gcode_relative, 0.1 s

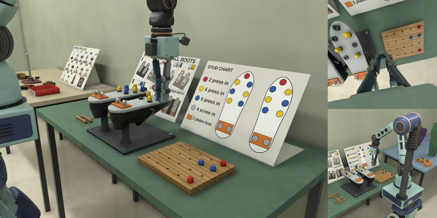R 478 -92 184, -1 0 -100, 4 -100 0, 16. Base. Camera -37 -772 404, 58 76 -30, 79 -61 0

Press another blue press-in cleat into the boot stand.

G91 G1 X12.5 Y19.8 Z5.5 A0.0 B0.0 C0.0 S0.3
